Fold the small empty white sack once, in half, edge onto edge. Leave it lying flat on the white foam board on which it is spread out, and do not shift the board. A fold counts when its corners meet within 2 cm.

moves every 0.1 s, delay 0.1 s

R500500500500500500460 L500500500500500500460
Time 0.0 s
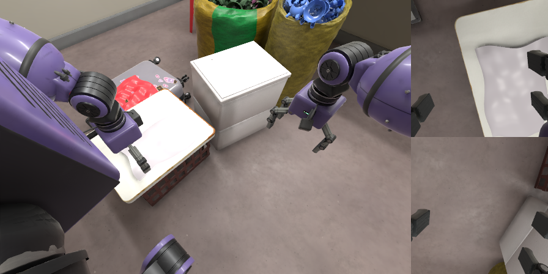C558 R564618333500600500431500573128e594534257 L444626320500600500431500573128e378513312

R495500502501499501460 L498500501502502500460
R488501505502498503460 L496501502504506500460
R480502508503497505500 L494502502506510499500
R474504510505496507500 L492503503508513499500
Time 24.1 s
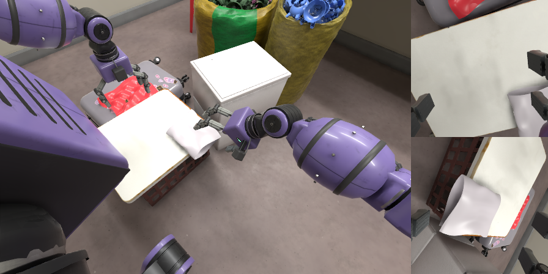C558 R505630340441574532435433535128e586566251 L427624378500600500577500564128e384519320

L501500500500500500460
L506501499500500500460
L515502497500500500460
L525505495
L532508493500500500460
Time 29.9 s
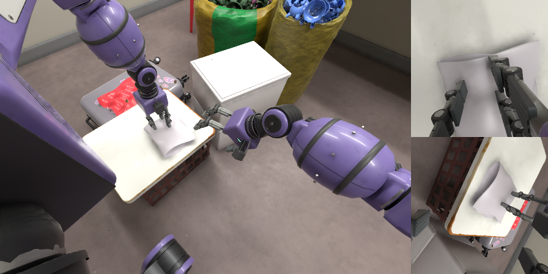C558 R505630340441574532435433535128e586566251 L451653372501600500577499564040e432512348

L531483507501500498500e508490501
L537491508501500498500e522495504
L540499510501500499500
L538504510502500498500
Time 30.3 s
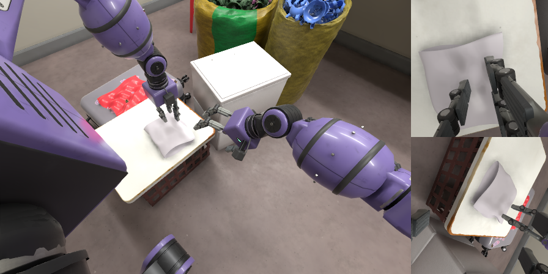C558 R505630340441574532435433535128e586566251 L463645375503600502577496564024e435507348

L528508506
L516510503501500498500
L507507501
hold
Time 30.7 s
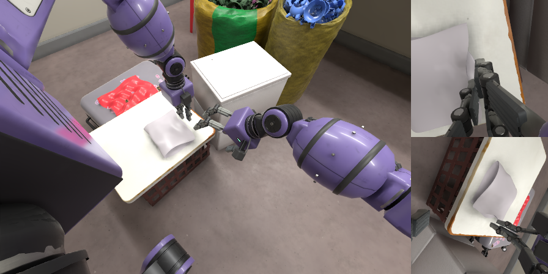C558 R505630340441574532435433535128e586566251 L476648377505600504577494564003e446511350

hold
hold
R495501497500505500460 L499503501
R489503494500510500460 L498506501
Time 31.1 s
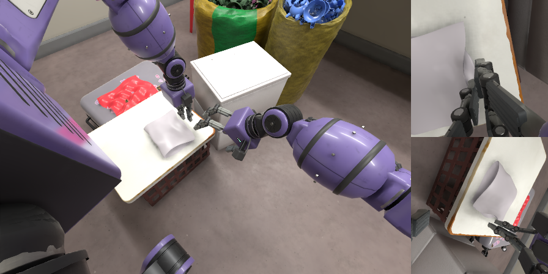C558 R505630340441574532435433535128e586566251 L476649378506600504577493564003e446511350

R481505491500513500460 L498509501
R476506490500515500460 L497513501
R470507490500517500460 L498516500
R468508492500518500460 L499517499
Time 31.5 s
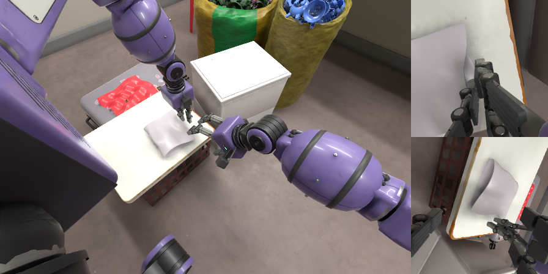C558 R498632336449575542442433547094e585570249 L475653378506600504577493564003e447515350

R467508496500518500460 L499514500
R467509501500518500460e462537498 L500511500
R466509506501518500460e456533501 L500507501
R466510509501519500460e450530503 L500505500
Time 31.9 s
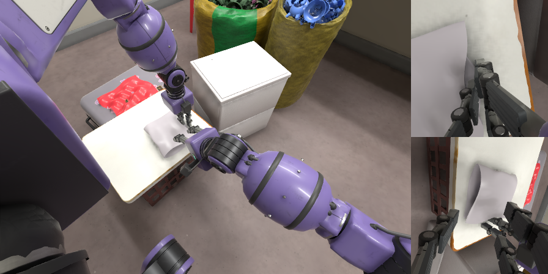C558 R483635335461575554457433561052e572585247 L475659378506600504577493564003e449520350

R468509513500518500474 L500503500
R472510517500517499500
R477512522500516499500
R480513526500515500500e452504511
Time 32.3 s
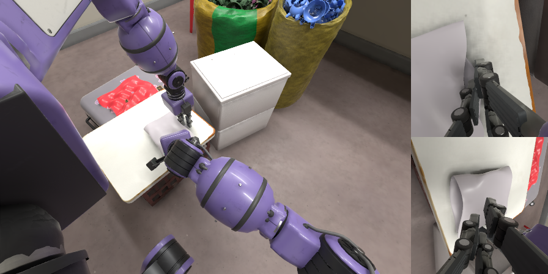C558 R469639340477574563475433570003e550596249 L475660378506600505577493564003e450521350

R483514528500513500500e457497514
R485515527500510500500e460494513
R490520525500507500500e466493510
R494525521500504499500e472493508
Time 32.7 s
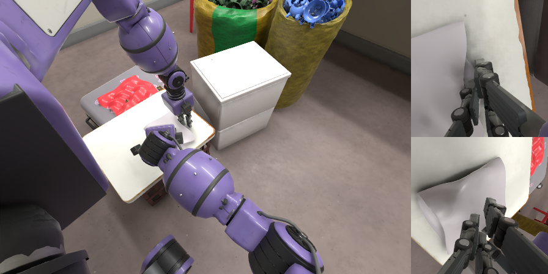C558 R461645352490574566489433574003e530596255 L475660378506600505577493564003e450521350

R497527514e480496505
R498526507e486499501
R500518501e493501498
R499509498e498501497
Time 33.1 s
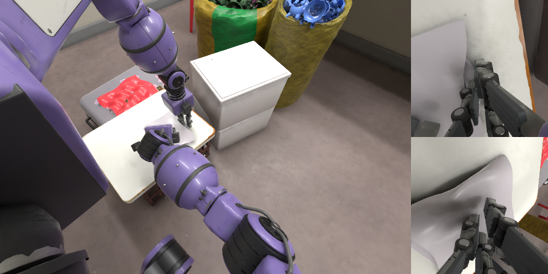C558 R459655359493574567492433574003e520593257 L475660378506600504577493564003e450521350

R498504495e500502497
R497502492500500500500
R496501491
R495501492
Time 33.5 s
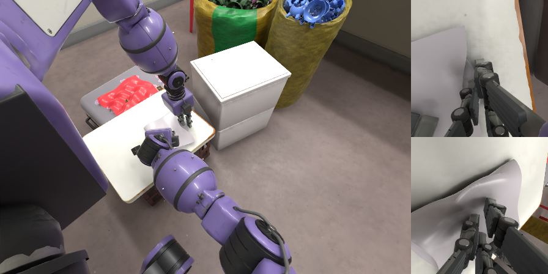C558 R458658357493574567492433574003e519595255 L475660378506600504577493564003e450521350

R495500493
R497500495
R498500497
hold
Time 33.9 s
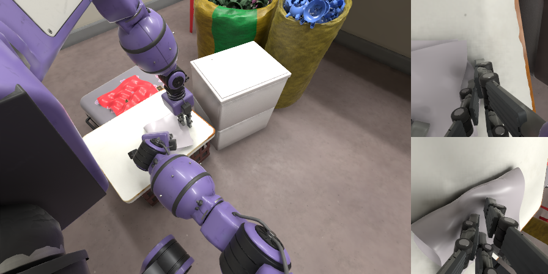C558 R456658354493574567492433574003e519596254 L475660378506600504577493564003e450521350

R500501500
hold
hold
hold
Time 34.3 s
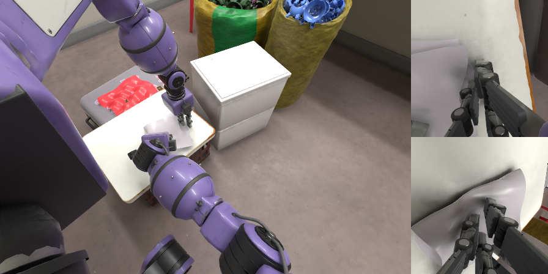C558 R456658353493574567492433574003e519596253 L475660378506600504577493564003e450521350

R498500499
R496500498 L500502500
R495500498
R495500498
R496501498
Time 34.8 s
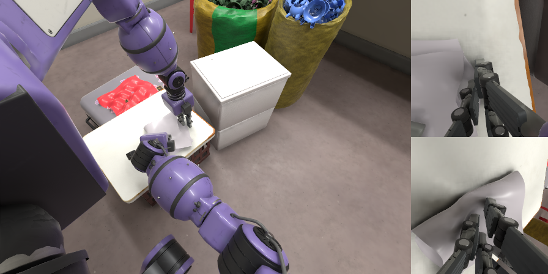C558 R455658353493574567492433574003e518597253 L475660378506600504577493564003e450521351

hold
R499500499
R500500500
hold
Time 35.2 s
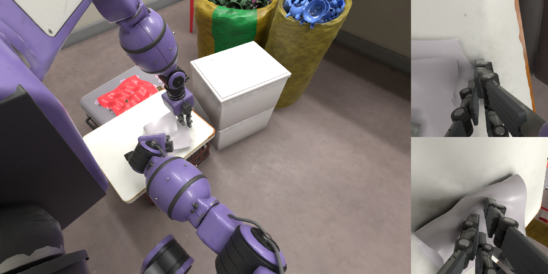C558 R454658352493574567492433574003e517597253 L475660378506600504577493564003e450521350

hold
R500500500
R500496500
R500490500e505497503
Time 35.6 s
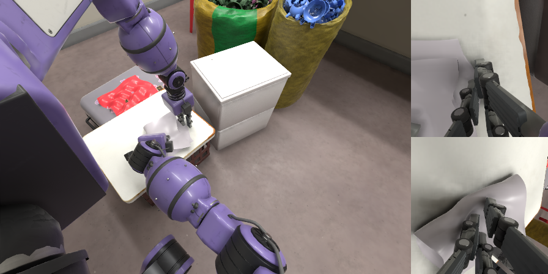C558 R454658352493574567492433574003e517597253 L475660378506600504577493564003e450521350

R499482502e507496505
R498476504e505495506
R496475508e500492509
R494478511
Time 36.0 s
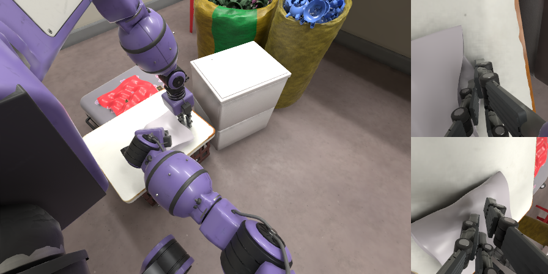C558 R453649353493574567492433574003e520595255 L475660378506600504577493564003e450521350

R495488507
R499496503
hold
hold
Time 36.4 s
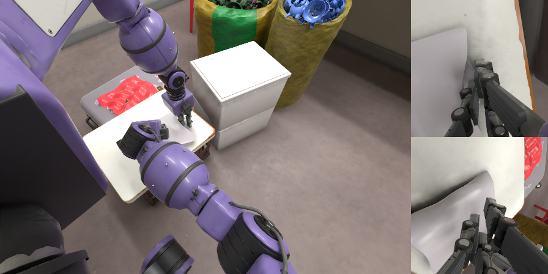C558 R452644356493574567492433574003e518593258 L475660378506600504577493564003e450521350

R507500492
R515501484
R521506478e528514485
R522512477e528513483
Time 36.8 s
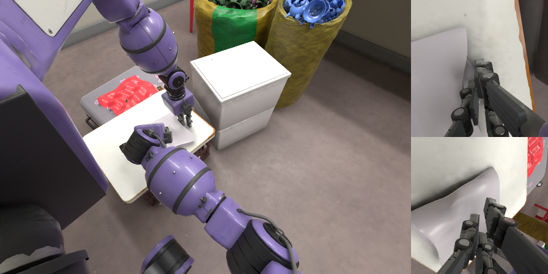C558 R456644351493574567492433574003e522595255 L475660378506600504577493564003e450521351

R518520482e519512483
R511525489e508509487
R504525494e500506492
R501521497
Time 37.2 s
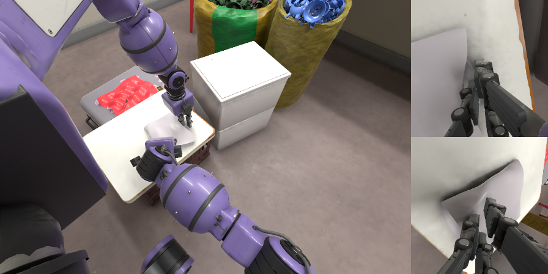C558 R462653344493574567492433574003e530600248 L475660378506600504577493564003e450521350

R499513498
R499507498
R497502497
R496501496
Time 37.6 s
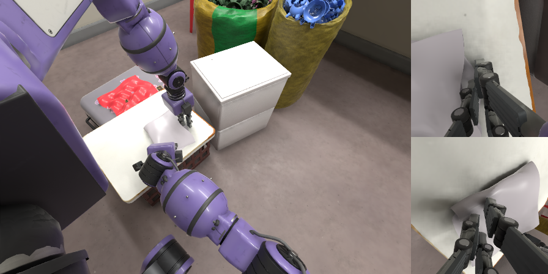C558 R462658343493574567492433574003e529602247 L475660378506600504577493564003e450521350

R495501495
R495501495
R496503495
R498505494
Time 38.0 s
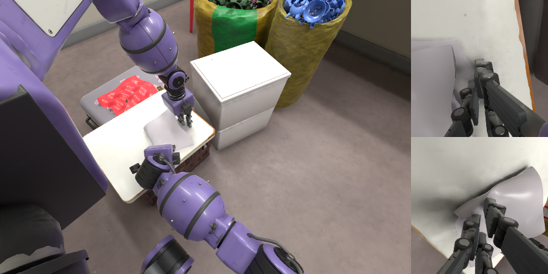C558 R460658341493574567492433574003e528603245 L475660378506600504577493564003e450521350

R500509493
R502513492e503502496
R502510495
R502506498
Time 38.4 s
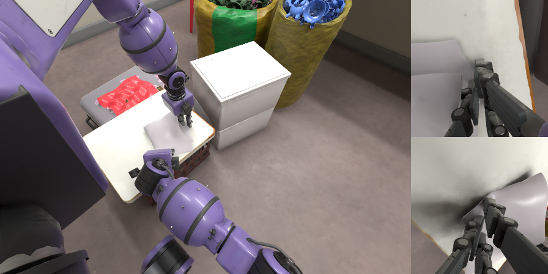C558 R459661339492574567492432573002e528604244 L475660378506600504577493564003e450521351

hold
hold
hold
R502500503
R502494506
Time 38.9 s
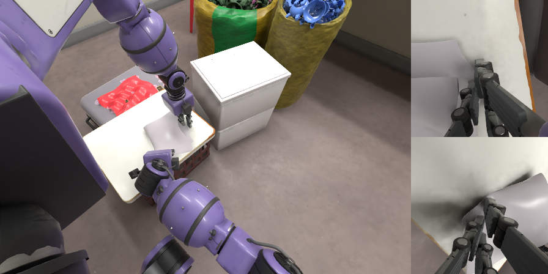C558 R459660339492574567492432573002e528604244 L475660378506600504577493564003e450521351

R501489507
R500484505
R501478502e506495506
R502472499e509495506
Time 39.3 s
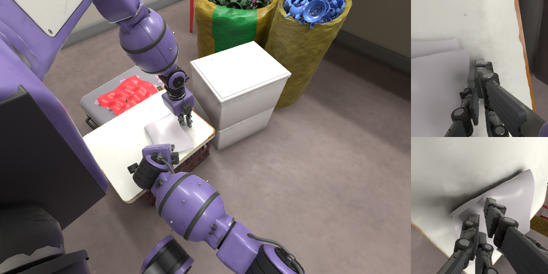C558 R460655341493574567492433574003e528603245 L475660378506600504577493564003e450521350

R503472495e510498503
R503476492e509500500
R502486495
R501496499
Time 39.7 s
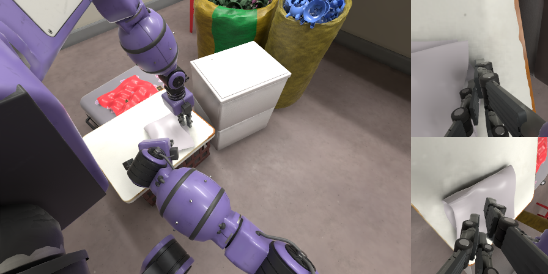C558 R461643338493574567492433574003e533602247 L475660378506600504577493564003e450521350

hold
hold
R502498500500498500507 L499496500
R506495500500496500522 L499488500
R514492501501493500500 L499476501
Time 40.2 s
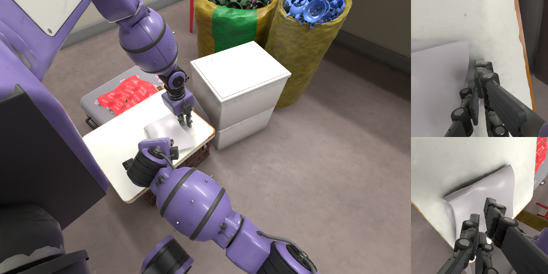C558 R461643338492574566491433574003e534601246 L475659378506600504577493564003e449520350

R520490503502491501540 L497468502e486472497
R527489509502489501540e539488503 L488468507499500501500e477477496
R531490515502487501500e542483506 L477473512499500502500
R532494520502486501500e540479508 L464481512498500502500
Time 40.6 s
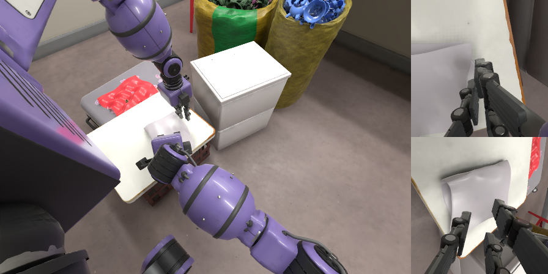C558 R469639340483573567482431570037e546599247 L473647380505600505577493564003e442511349

R529497523502486501500e535476510 L456487508498500502500
R524501528502487501500e525474515 L454496496498500502500
R517504533502487501500e515472521 L459503485498500502500
R507507535502487501500 L470509477498500502500
